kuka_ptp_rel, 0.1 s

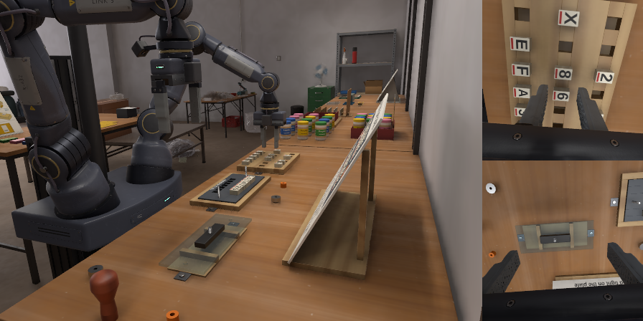R joints -8 11 8 85 -21 90 17, 422 -215 256, 0 0 -100, 0 100 0, 110. L joints 24 17 4 99 -23 60 -100, 416 392 74, 0 0 -100, 100 -2 0, 36. Torso joints 415. Base. Camera 799 -828 361, -37 89 -26, 93 37 -4

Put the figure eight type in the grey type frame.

L: PTP_REL {A1 0.62, A2 0.80, A3 -0.31, A4 0.09, A5 -0.09, A6 -1.14, A7 -0.52}
